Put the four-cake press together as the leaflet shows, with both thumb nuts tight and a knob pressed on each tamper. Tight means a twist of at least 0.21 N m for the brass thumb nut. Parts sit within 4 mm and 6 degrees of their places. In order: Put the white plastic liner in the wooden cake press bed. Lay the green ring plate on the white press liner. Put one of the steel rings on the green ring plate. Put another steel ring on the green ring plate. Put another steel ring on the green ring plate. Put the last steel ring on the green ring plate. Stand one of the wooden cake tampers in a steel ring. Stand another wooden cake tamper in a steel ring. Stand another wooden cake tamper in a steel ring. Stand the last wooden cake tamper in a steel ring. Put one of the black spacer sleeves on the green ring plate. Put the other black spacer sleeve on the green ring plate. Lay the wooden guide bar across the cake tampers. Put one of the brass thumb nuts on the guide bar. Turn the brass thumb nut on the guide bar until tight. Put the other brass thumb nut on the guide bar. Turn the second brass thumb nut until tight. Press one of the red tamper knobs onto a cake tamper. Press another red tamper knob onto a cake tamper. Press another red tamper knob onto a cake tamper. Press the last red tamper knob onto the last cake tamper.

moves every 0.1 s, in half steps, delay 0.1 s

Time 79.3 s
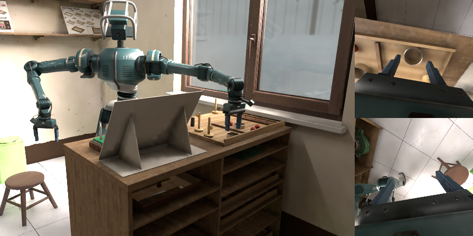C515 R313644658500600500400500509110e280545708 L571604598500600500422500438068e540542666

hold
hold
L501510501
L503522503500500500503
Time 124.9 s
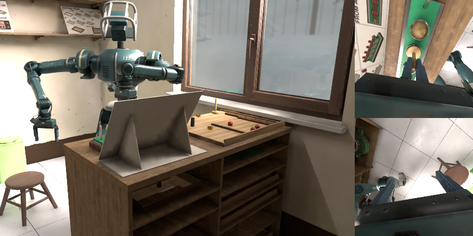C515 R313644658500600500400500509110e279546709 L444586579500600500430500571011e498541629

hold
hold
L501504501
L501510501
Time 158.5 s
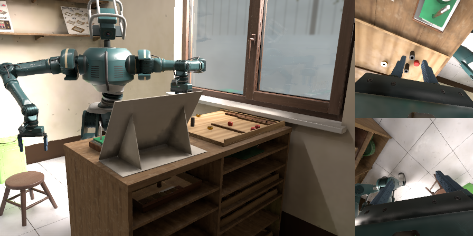C515 R313644618500600500401500485110e268545659 L508589634500600499421500561041e533535707

L515544516
L510536510500498500500e498508510
L504528504
L501520501
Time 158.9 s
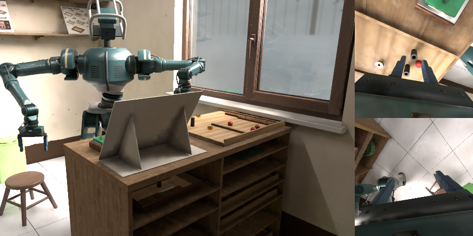C515 R313644618500600500401500485110e268545659 L511597637500600500420500560041e532535709

L500510500
hold
hold
hold
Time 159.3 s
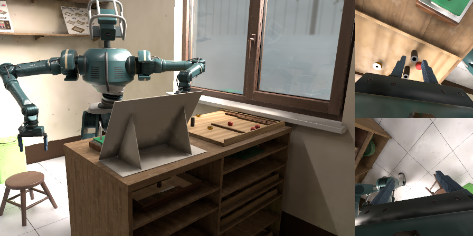C515 R313644618500600500401500485110e268545659 L511600637500600500420500560041e532536709

L499510501500500500497
L500520503500500500493
L499528501
L499530499
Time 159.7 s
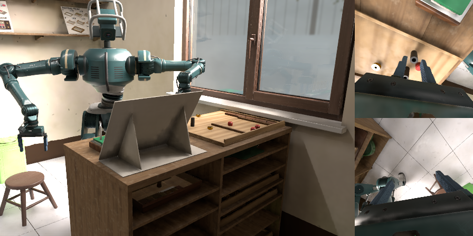C515 R313644618500600500401500485110e268545659 L511603638500600500420500560034e532536709

L497526500
L499520501
hold
L500504500500500500503
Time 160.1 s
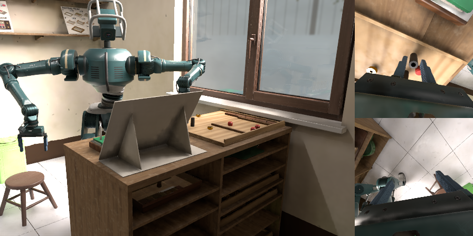C515 R313644618500600500401500485110e268545659 L511608638500600500420500560034e532536708

hold
L500500500500500500497
hold
hold
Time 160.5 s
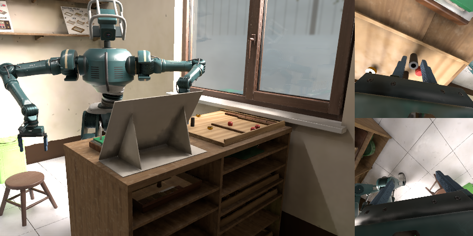C515 R313644618500600500401500485110e268545659 L511608638500600500420500560032e532536708

hold
L500500500500500500493
L501500499
hold
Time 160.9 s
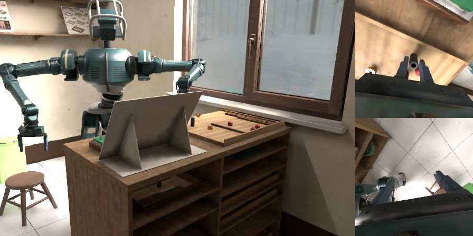C515 R313644618500600500401500485110e268545659 L511608638500600500420500560025e532536708

hold
L500500500500500500493
hold
L500500500500500500493
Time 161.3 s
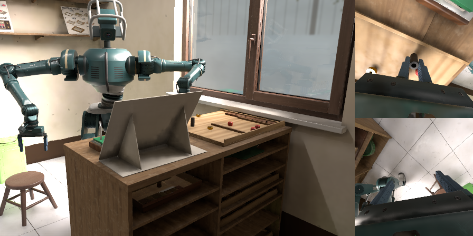C515 R313644618500600500401500485110e268545659 L511608638500600500420500560021e532536708

hold
L500500500500500500493
L500500500500500500504
hold
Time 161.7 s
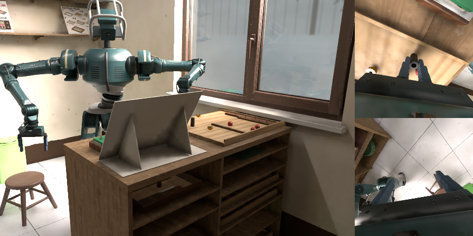C515 R313644618500600500401500485110e268545659 L511608638500600500420500560021e532536708

hold
hold
hold
L500486500
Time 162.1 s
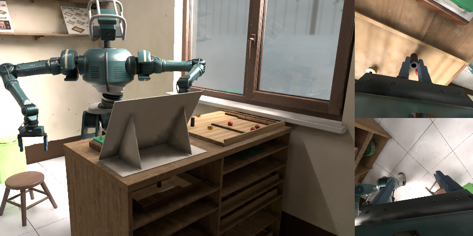C515 R313644618500600500401500485110e268545659 L511608638500600500420500560021e532536708

L500468503
L501448501
L501436499
L499424493
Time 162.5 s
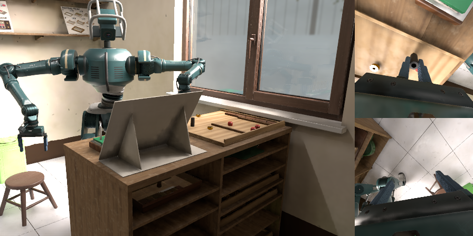C515 R313644618500600500401500485110e268545659 L511600638500600499420501560021e532535710

L490416487501502499500
L474420473501504499500
L457428458501504501500
L444434448501504501500e500492417
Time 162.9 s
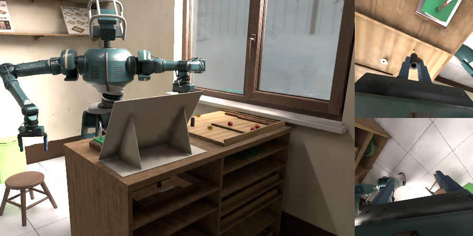C515 R313644618500600500401500485110e268545659 L508583633501600500421501561021e533536701

L439440445500506500500
L433454442500506500500e489486408
Re497506503 L428470442500504500500
L425488436500504500500e475490405
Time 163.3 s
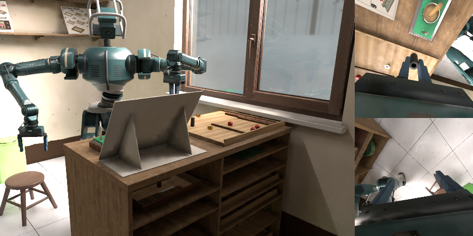C515 R313644618500600500401500485110e269544658 L494571621500600500423500564021e531534681

Re497506506 L424502432
L424500429497502500500e461484410
L424504432499504501500
L422494431
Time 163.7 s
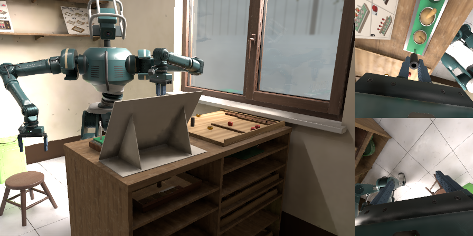C515 R313645618500600501401500485110e268546659 L480571608501600501424500566021e525533665

L421500435500502500500
L419498436499502499500
L421496438497504500500
L422498436499504501500
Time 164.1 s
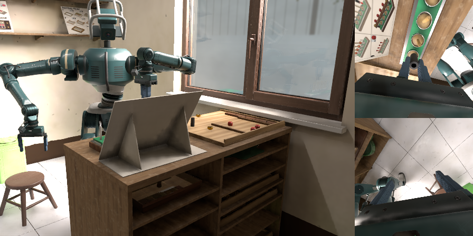C515 R313644618500600500401500485110e268545659 L461570592501600500426500567021e509530643

L422500433
L422498428499504501500
L422496425
L424496426497502500500
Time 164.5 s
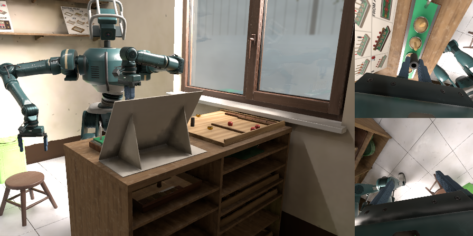C515 R313644618500600500401500485110e268545659 L444569577500600501428499569021e491529630

L426496432499504499500
L431500439
L437504446497502500500
L447506454499502501500
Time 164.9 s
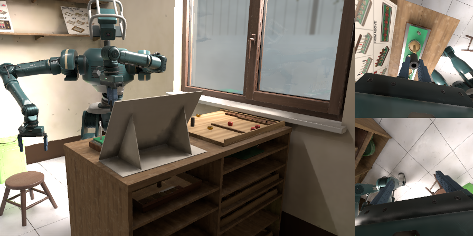C515 R313644618500600500401500485110e268545659 L430569564501600501429500571021e474527623

L458508460499502501500
L474516473
L488524487
L497528494
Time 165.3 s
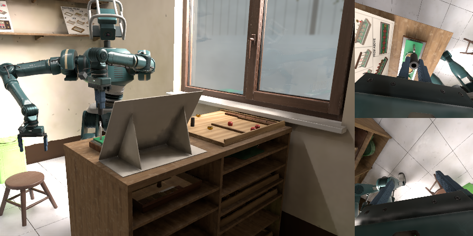C515 R313644618500600500401500485110e268545659 L421571556500600500430500571021e456527621

L499526499
L500514500
L500504500
hold
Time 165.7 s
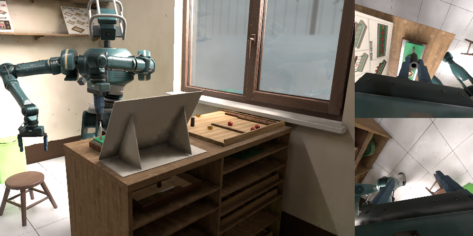C515 R313644618500600500401500485110e268545659 L420576555500600500430500571021e456529621

hold
L500504500
L501506501
L501510501
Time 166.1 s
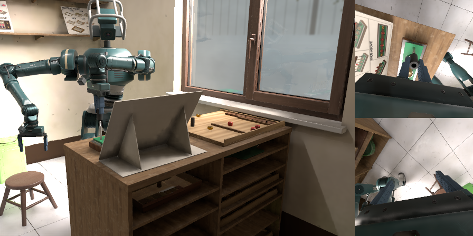C515 R313644618500600500401500485110e268545659 L420577555500600500430500571021e456530621

L501514501
L500518500
L499520499
L499522501
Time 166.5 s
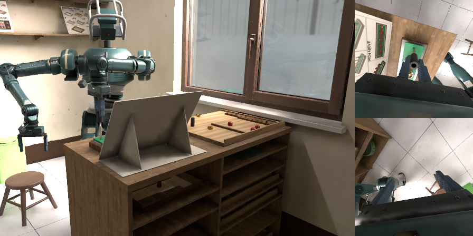C515 R313644618500600500401500485110e268545659 L420580556500600500430500571021e457532621

L499520501
L500512500
hold
hold
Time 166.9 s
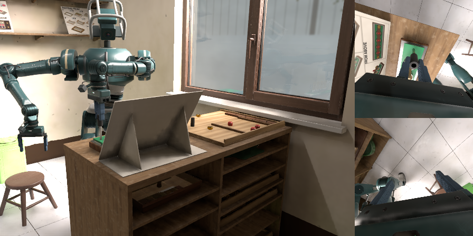C515 R313644618500600500401500485110e268545659 L420583556500600500430500571021e457533621

hold
L503500500
L503502500
L500506500
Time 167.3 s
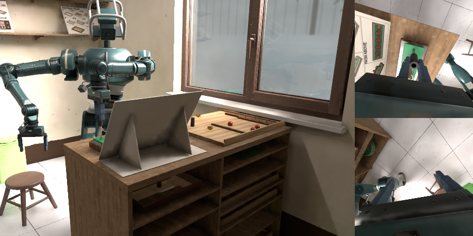C515 R313644618500600500401500485110e268545659 L420583556500600500430500571021e458533621

L500510500
L500512500
L501512501
L501512501
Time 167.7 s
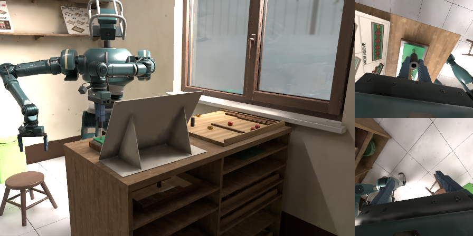C515 R313644618500600500401500485110e268545659 L420585556500600500430500571021e458534621

L501512499
L501512499
L501512499
L501512501
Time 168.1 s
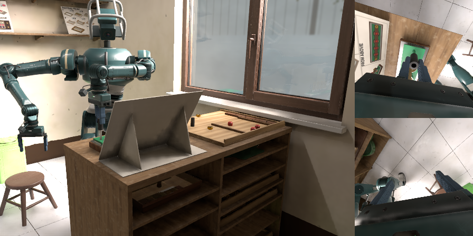C515 R313644618500600500401500485110e268545659 L420588556500600500430500571021e458535621

L500512500
L501512499
L501512499
L501512499
